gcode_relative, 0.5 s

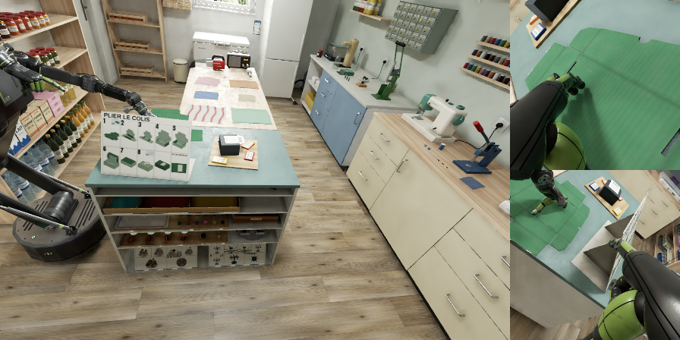R 276 -104 1172, 0 0 -100, 100 0 0, 89, tips 15 -12 123, 26 143 97, 6 40 64, -10 38 59, -21 37 54. L 685 90 867, 0 -1 -100, -93 37 -1, 96, tips 15 35 107, 21 -128 109, 4 -128 110, -13 -129 106, -30 -122 88. Base. Camera 991 -1276 1701, 21 75 -63, 98 -17 12

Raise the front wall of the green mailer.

T1 G91 G1 X-0.2 Y0.0 Z0.0 A0.0 B0.0 C0.0 S89.0
T2 G91 G1 X-46.0 Y33.3 Z39.6 A-3.8 B-9.7 C7.5 S96.0
T2 M100 (thumb) -0.1 -11.5 9.0
T2 M100 (index) -0.1 20.4 12.6
T2 M100 (middle) 0.0 18.7 11.4
T2 M100 (ring) 0.1 17.8 12.6
T2 M100 (little) 0.2 21.2 13.8
